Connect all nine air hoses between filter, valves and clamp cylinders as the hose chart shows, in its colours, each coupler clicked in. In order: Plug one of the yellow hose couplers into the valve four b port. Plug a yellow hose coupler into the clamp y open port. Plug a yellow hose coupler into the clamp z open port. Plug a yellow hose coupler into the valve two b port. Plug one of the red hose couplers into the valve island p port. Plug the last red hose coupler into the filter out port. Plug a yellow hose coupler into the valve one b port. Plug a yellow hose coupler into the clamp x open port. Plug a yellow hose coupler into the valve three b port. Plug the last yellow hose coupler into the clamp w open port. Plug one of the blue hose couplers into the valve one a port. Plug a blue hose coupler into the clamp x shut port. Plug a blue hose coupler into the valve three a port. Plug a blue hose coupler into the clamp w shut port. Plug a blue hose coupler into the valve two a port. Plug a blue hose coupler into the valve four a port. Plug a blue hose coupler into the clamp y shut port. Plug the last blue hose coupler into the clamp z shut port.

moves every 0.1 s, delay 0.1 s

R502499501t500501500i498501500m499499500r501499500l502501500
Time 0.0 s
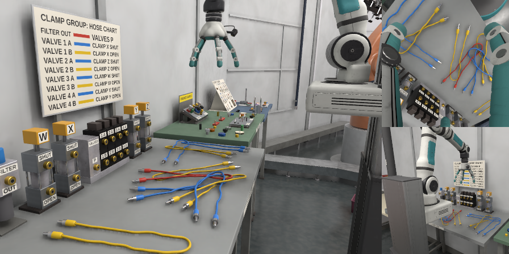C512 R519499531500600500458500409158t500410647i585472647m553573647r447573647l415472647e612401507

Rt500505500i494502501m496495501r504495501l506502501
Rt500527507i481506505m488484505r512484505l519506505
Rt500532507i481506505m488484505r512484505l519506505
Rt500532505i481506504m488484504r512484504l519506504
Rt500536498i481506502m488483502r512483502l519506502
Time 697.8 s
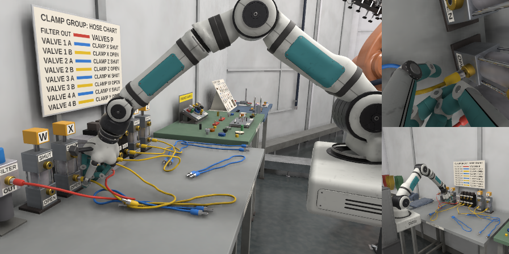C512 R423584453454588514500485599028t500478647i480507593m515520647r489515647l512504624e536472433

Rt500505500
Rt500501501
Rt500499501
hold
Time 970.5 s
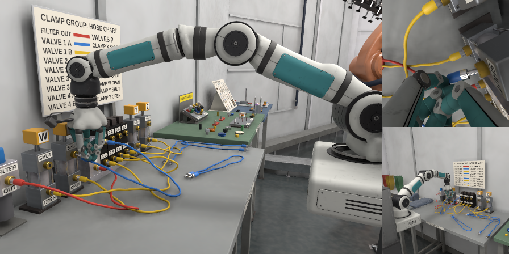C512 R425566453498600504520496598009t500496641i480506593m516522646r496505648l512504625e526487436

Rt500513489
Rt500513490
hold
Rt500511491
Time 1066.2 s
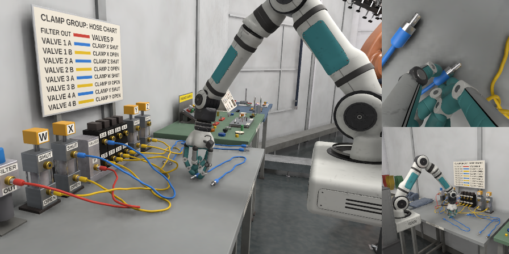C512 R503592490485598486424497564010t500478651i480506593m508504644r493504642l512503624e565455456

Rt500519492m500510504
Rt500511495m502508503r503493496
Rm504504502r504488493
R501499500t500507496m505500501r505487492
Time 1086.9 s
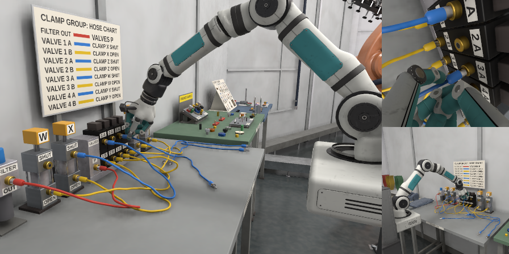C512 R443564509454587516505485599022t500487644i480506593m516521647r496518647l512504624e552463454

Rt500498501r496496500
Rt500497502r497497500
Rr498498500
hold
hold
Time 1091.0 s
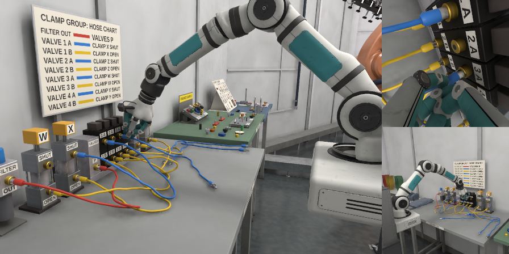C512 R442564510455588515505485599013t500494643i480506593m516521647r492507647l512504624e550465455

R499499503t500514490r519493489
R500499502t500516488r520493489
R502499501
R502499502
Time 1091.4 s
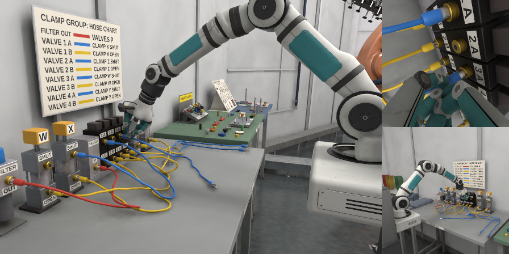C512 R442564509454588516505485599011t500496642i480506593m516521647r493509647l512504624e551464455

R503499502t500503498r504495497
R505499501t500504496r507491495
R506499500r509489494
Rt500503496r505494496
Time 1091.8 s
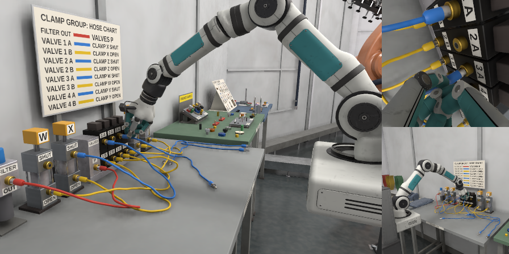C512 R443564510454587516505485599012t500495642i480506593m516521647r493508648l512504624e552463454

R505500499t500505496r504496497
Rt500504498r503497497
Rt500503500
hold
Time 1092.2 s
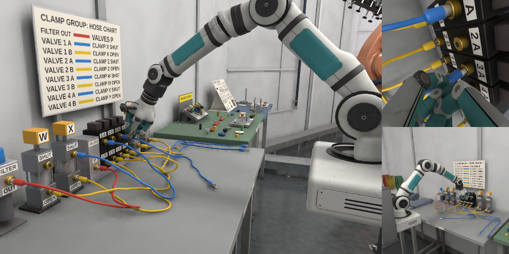C512 R443564509453587516506485599012t500496643i480506593m516521647r494510648l512504624e552463454

Rt500501500
Rt500485503r494506500
hold
Rt500485503
Rt500496499r497504499
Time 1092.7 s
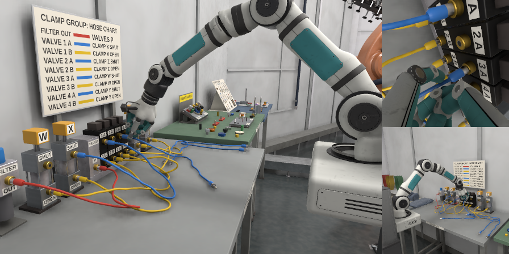C512 R444564509454587516506485599026t500482645i480506593m516521647r489514648l512504624e552463454

Rt500501497r499502499
hold
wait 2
Rt500499501
Rt500498502
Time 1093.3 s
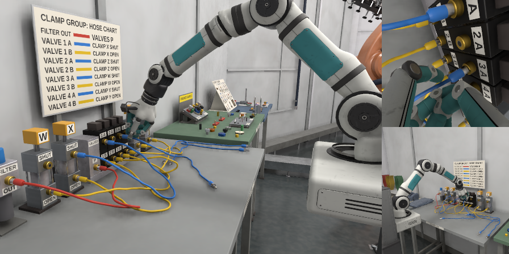C512 R444564509454587516505485599028t500480645i480506593m516521647r488516647l512504624e552463454

Rt500498502
Rt500497502
Rt500497502
R501498500
R502496500
R503493500
R504490500
R504488499
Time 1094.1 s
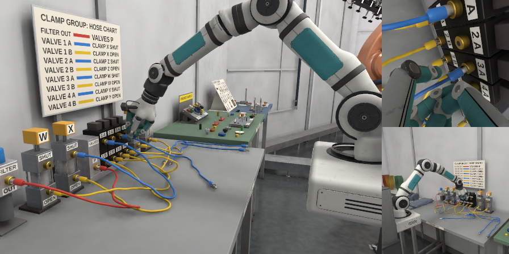C512 R444563509454587516505485599029t500478646i480506593m516521647r488516647l512504624e553462454

R504487499
R507485497
R511483496
R516483494500499500500
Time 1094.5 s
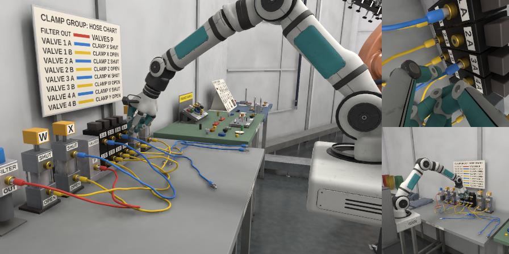C512 R447557508454587516505485599029t500478646i480506593m516521647r488516647l512504624e557458451

R521485492499497499500
R524489490499493498500
R525494491499489497500
R525498492498486496500
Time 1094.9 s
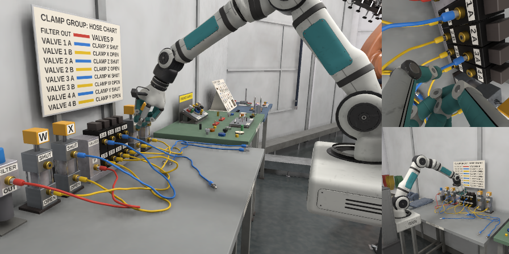C512 R456551504454588512498485599029t500478646i480506593m516521647r488516647l512504624e564452449

R525500492498484495500
R525501491498484495500
R525502492497484495500
R525502492497483495500
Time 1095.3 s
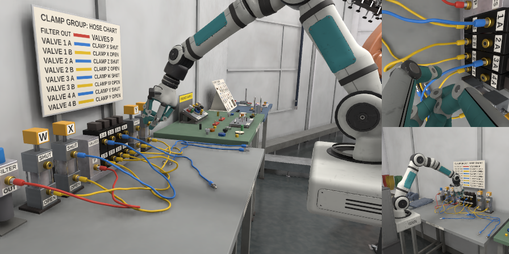C512 R467552500459591499474489596029t500478646i480506593m516521647r488516647l512504624e569450449

R525501492498483495500
R525501492498484494500
R525502492498484494500
R523503493498484495500
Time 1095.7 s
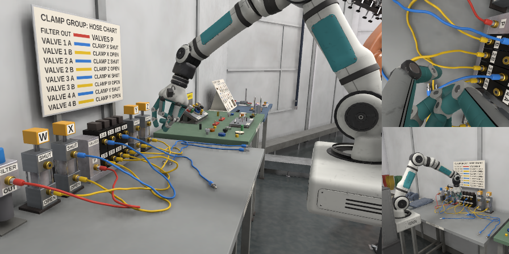C512 R477553496468594487450495586029t500478646i480506593m516521647r488516647l512504624e571449449

R522504493499483496500
R520505492500483497500
R517507492501483498500
R515509493501483499500
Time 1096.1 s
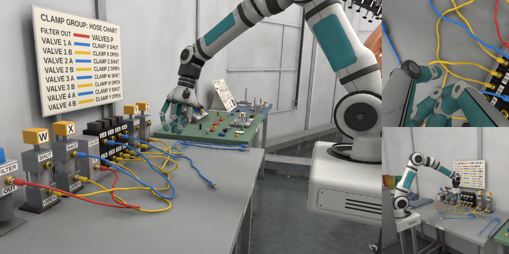C512 R487555492478595479429499570029t500478646i480506593m516521647r488516647l512504624e572449449

R514509493502483500500
R515509493502483500500
R515509493502483500500
R515509493502483499500
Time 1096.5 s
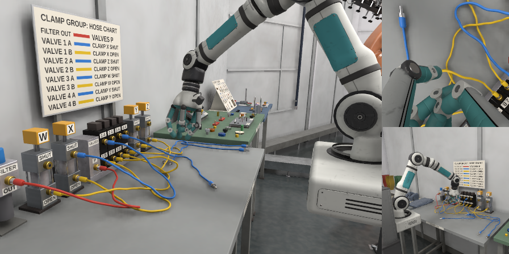C512 R493560489484596477413497549029t500478646i480506593m516521647r488516647l512504624e573449449

R514509493502483499500
R514509493502483500500
R514509492502483500500
R514508493502483500500
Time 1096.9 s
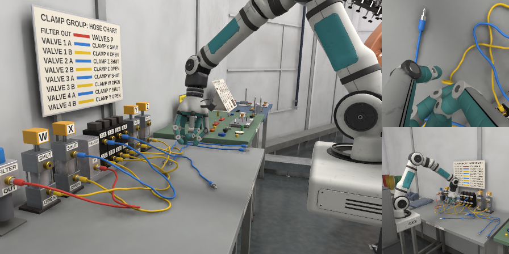C512 R499564486490597476403497525029t500478646i480506593m516521647r488516647l512504624e573448448

R514509493502483500500
R514509493502483499500
R515509493502483499500
R513510494501485500500
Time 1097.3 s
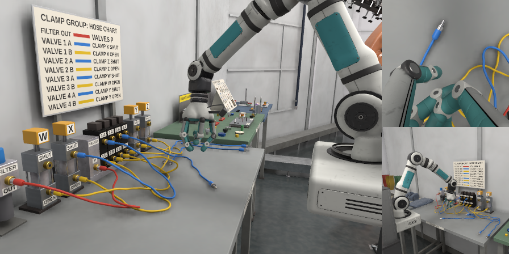C512 R505569482497597478400497499029t500478646i480506593m516521647r488516647l512504624e573448447

R512512494501486500500
R509515495501488500500
R507518495501491500500
R506519496500493500500
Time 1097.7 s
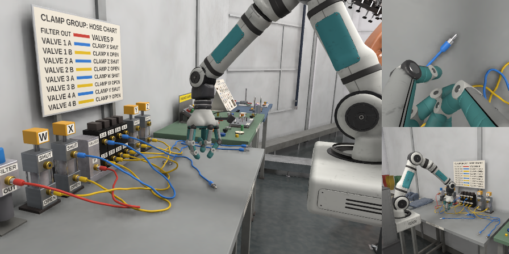C512 R509575480502598479402497479029t500478646i480506593m516521647r488516647l512504624e572449447

R506520496500493500500
R506519497500493500500
R505518497500494500500
R504515497500495500500
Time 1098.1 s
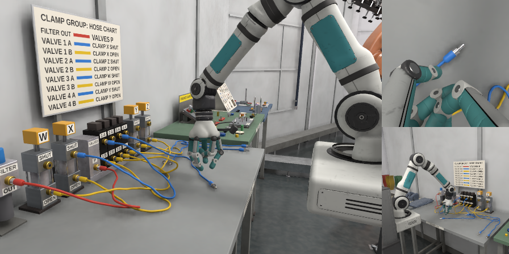C512 R511584478504598479405497468029t500478646i480506593m516521647r488516647l512504624e568451450

R503510498500497500500
R502505499500498500500
R502502500
hold
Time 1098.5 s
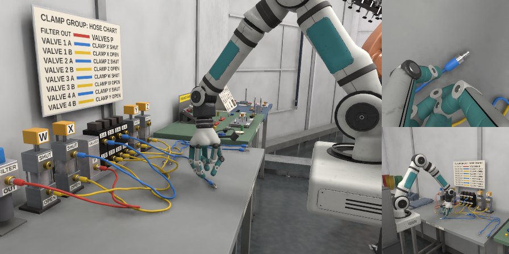C512 R512588477505598479407497464029t500478646i480506593m516521647r488516647l512504624e566452451

R501499500
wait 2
Rt500495501m495494501r504495500
hold
Rt500496500m495493500
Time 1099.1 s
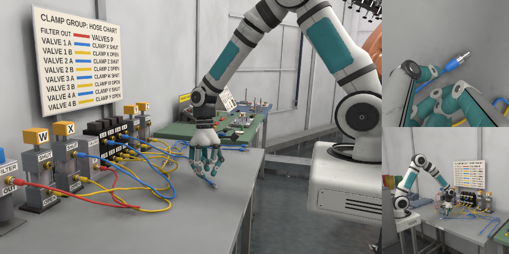C512 R512588477505598479407497464028t500476647i480506593m514519648r489515647l512504624e566452451

Rm495494499
hold
hold
hold
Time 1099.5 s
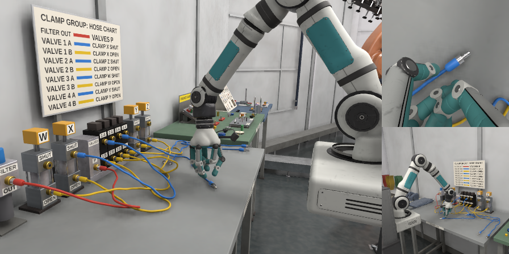C512 R512588477505598479407497464021t500473646i480506593m509512647r492511647l512504624e566452451

hold
hold
R502500499
R502500497
R503501494500501501500
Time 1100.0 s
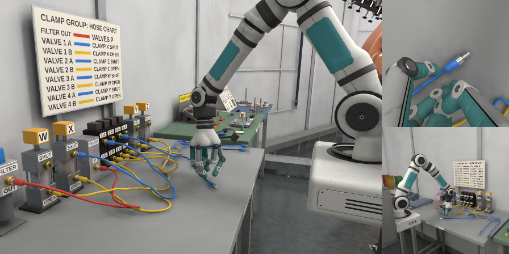C512 R512588477505598479407497464020t500473646i480506593m508512647r492511647l512504624e566452451

R504501492t500501500
R504501492500501500500
R504502492500501500500
R503502493500501500500
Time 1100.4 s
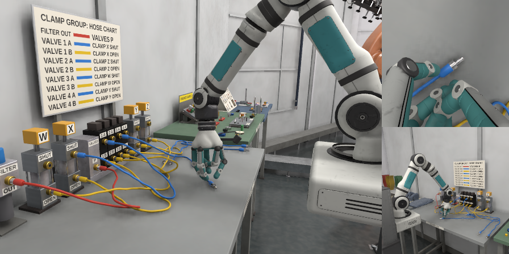C512 R514589473504598480406497465020t500474646i480506593m508512647r492511647l512504624e567451449

R503502494
R502503496
R501503499
R501503500
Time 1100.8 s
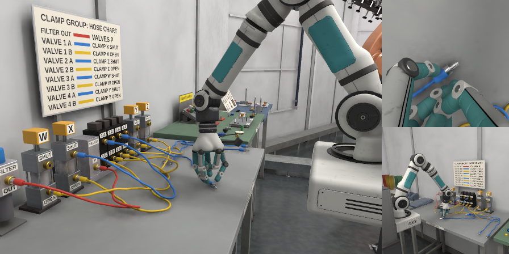C512 R514591471504598479406497466020t500474646i480506593m508512647r492511647l512504624e566451449

R501503500
R501504500t500501499
R501503501
R501502501
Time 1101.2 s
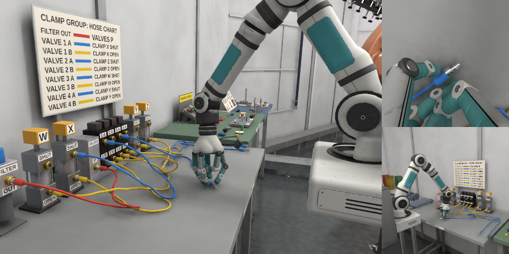C512 R514593472504598479406497466019t500475646i480506593m508512647r492511647l512504624e565452449

R501501500
hold
R502500500
hold
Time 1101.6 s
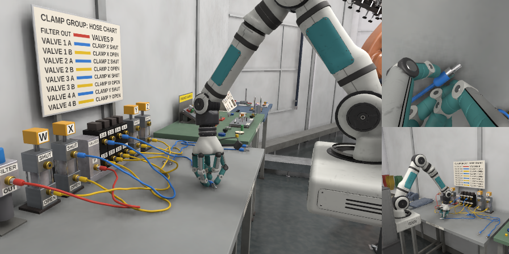C512 R514593472504598479406497466019t500475645i480506593m508512647r492511647l512504624e565452450

Rr499500500
hold
Rr498501500
R500499500501500499500
R500499500501500498500r497501501
R500499500501500497500r499501501
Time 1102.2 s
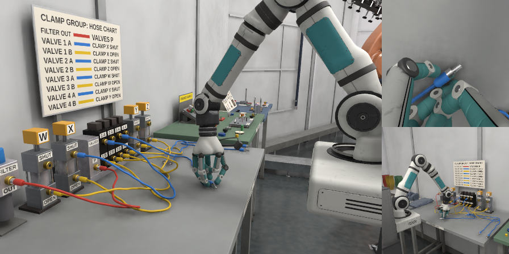C512 R514593472505598480406498466020t500475645i480506593m508512647r491512646l512504624e565453449

R501499500r500500501
Rr501499501
Rr502499501
Rr503499500
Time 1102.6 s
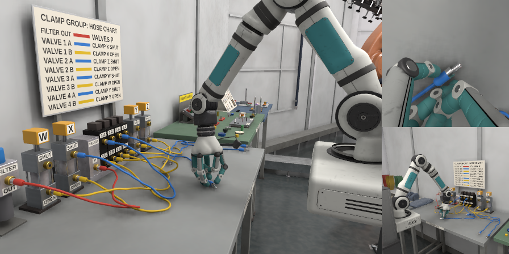C512 R514593472508598481406501466019t500475645i480506593m508512647r491511647l512504624e564453449

Rt500511502m499498500r502498499
Rr502498499
Rt500513500r501498499
Rt500514496
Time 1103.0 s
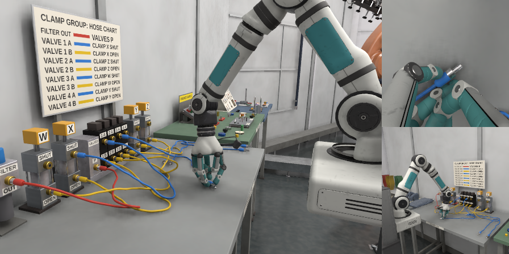C512 R514593472508598481406501466012t500483648i480506593m508511647r493510647l512504624e564453449

Rt500523489r500498498
Rt500527484m498497498r500496498
Rt500526484m497493496r499492496
Rt500521486m497487493r499486495
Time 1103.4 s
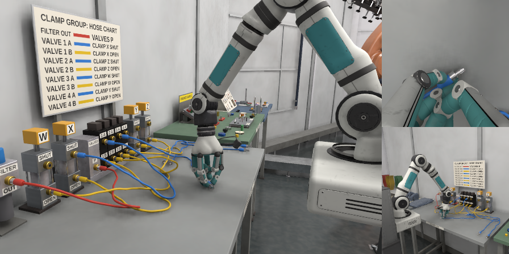C512 R514593472508598481406501466013t500492646i480506593m508516649r493516648l512504624e564453449

Rt500515490m497482492r499480492
hold
hold
hold
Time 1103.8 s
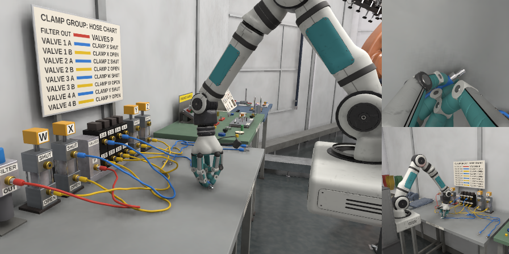C512 R514593472507598481406501466012t500491647i480506593m507515648r492515648l512504624e564453449

hold
R502500500
hold
R501499500
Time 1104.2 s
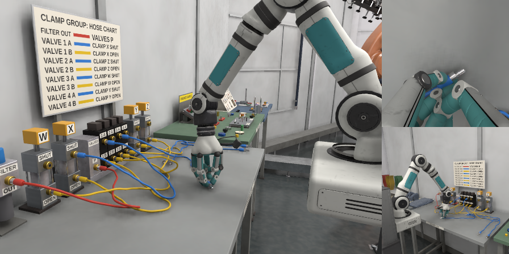C512 R514593472508598481406501466011t500491647i480506593m507514648r492514648l512504624e564453449

R501497500
R501495501t500502497
R501494501t500498498r501482492
R501493500t500497499r501483492
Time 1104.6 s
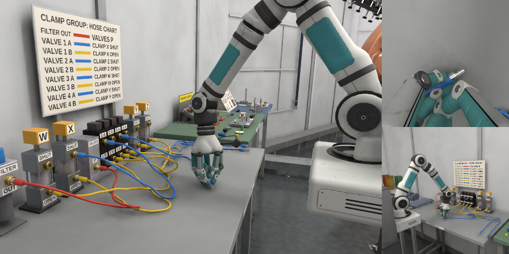C512 R514592472508598481406501466010t500486649i480506593m506511647r490510647l512504624e565452449

R501493500t500505496m499490495r500488494
R501494500t500515492m499493497r500493497
Rt500525487r500496498
hold
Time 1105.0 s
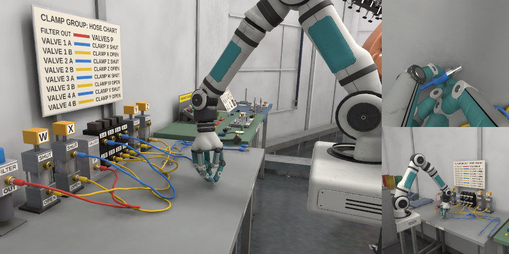C512 R514589472508598481406501466010t500480650i480506593m506506645r490502644l512503624e566451448

hold
Rt500513493r501489495
R501498501t500512493r501485492
R501495500t500513493r501483491
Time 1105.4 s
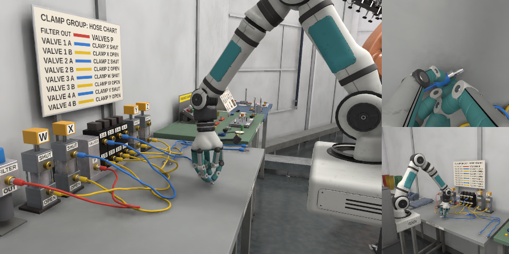C512 R514589472508598481406501466010t500486648i480506593m506510647r489508647l512504624e566451448

R500491500499501500500r501483491
R499485500498501500500t500515492r502483491
R499480500497501500500
R499477499496501499500
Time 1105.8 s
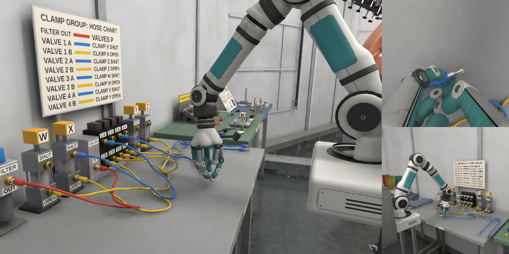C512 R513584472507597479406500467009t500485649i480506593m505509647r488505646l512504624e569450447

R498476498496502499500
R497476497496503499500
R497477495496503499500
R498477493496503500500
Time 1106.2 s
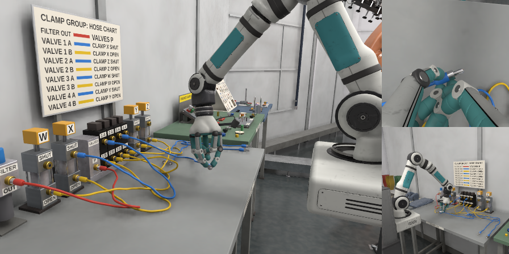C512 R512574470508596473405500470010t500484649i480506593m505509647r488504646l512504624e573448445

R498476493496504500500
R497476493496504499500
R497477492496504499500t500504496
R498477492496504500500t500501499
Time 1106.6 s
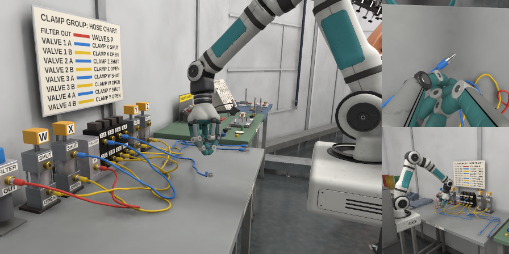C512 R510564467507594467403499476002t500494644i480506593m506505645r487494641l512503624e576446442

R498476492496504500500t500501499
R496478490497504500500t500502499
R495480488498504500500t500501500
R494482486497505500500
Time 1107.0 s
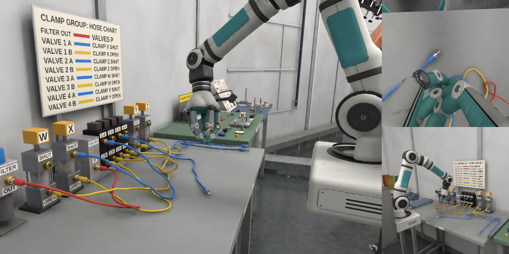C512 R508554462505593463402498482004t500492645i480506593m506504645r487493640l512503624e580444439

R494482485497505500500t500501500
R494482485498505500500t500501500
R493482485498505500500
R494481485498505500500
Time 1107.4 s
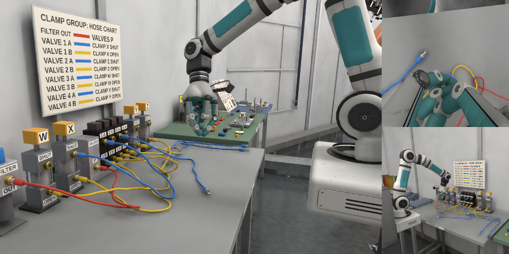C512 R505547456502592460401498489004t500491646i480506593m506504645r487493640l513503624e582443437

R494481486498506500500
R495482486498505501500
R495485487498505501500
R496488490498504500500t500501499
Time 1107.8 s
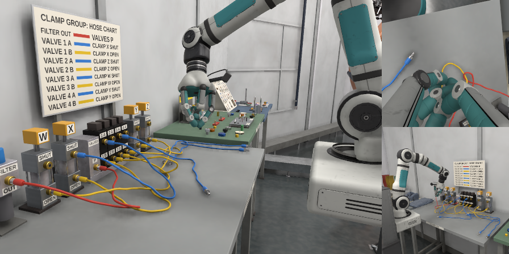C512 R502539450499591458400497497004t500491646i480506593m506504645r487493640l513503624e586442434

R498492494
R500496498
R501498500
hold
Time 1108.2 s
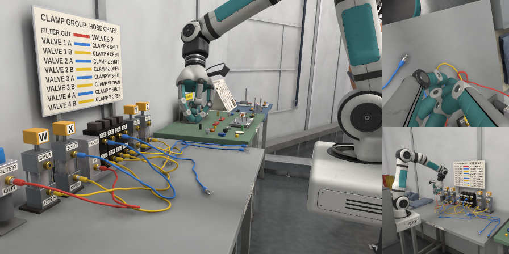C512 R500536447497590456400497501004t500491645i480506593m506504645r487492640l513503624e587441433

hold
Rt500486502m503508501r505514502
hold
Rt500489501m503508501r505515503
Rt500499497m505509501r497513504
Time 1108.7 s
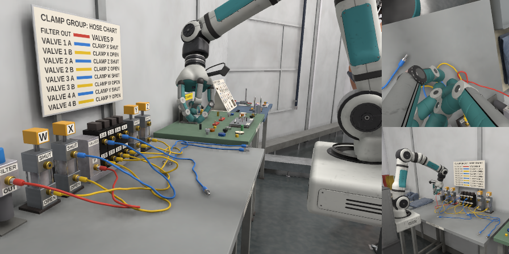C512 R500536447497590456400497500011t500479647i480506593m508509645r493503641l512503624e587441433

Rt500502497m505508501r494512504
Rr494510504
Rm502503501
Rt500500501
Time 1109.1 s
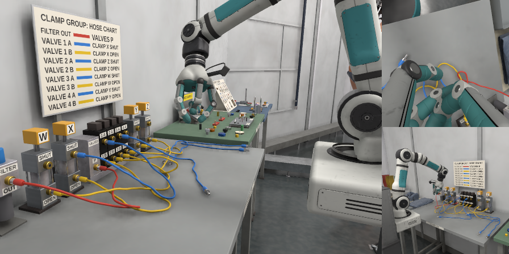C512 R500536447497590456400497500024t500481644i480506593m513517646r488515646l512503624e587441433

Rt500499501
Rt500499501
Rt500498501
Rt500498502
R501500501t500498501
R502504503501500500500
R504510505502499501500
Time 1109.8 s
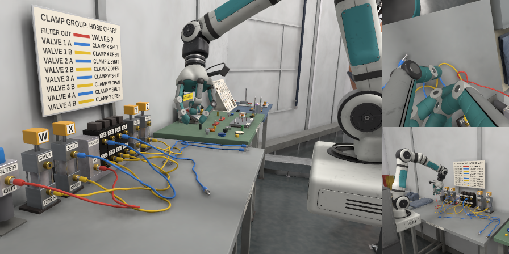C512 R500536447497590457400497500029t500478647i480506593m513518647r487518647l512503624e586441433

R506518509504498501500
R507524512505497501500
R507527513505497501500
R508528514506497501500
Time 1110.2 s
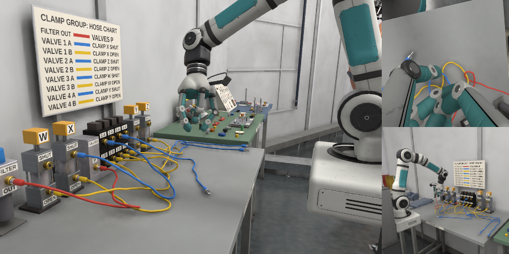C512 R502545451498592462400496497029t500477646i480506593m513518647r487518647l512503624e584442434

R508528514507497501500
R509528514506496501500
R509527514506496501500
R509528513506497501500
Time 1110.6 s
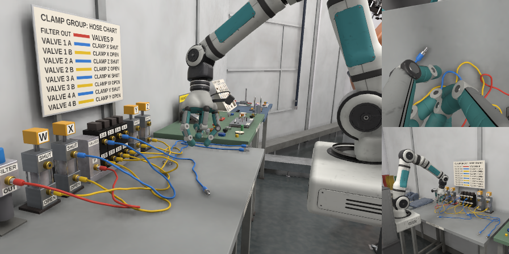C512 R505557457498595469400495492029t500477646i480506593m513518647r487518647l512503624e582443436

R507527512506497501500
R506526511506497501500
R505523509
R505520506502499500500
